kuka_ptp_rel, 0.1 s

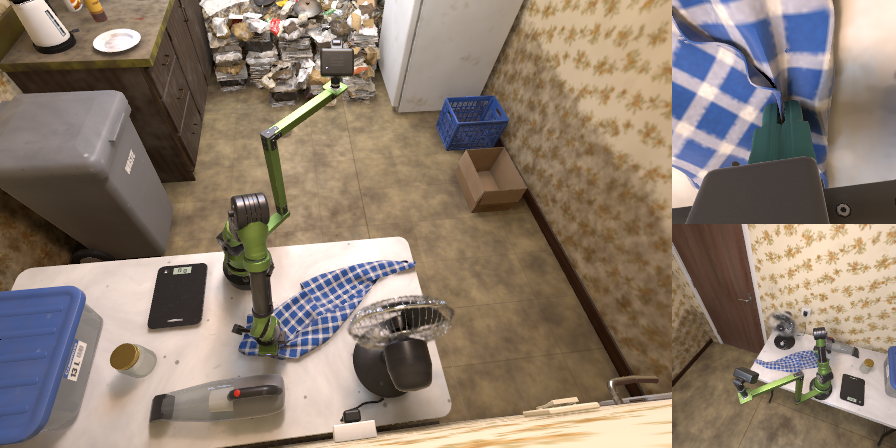R joints -4 23 -35 133 17 35 -101, 261 -139 760, 0 0 -100, 64 -76 0, 4. Camera 534 -223 1819, -32 44 -84, 78 62 3

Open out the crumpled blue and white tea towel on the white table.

GRIP(41.8)
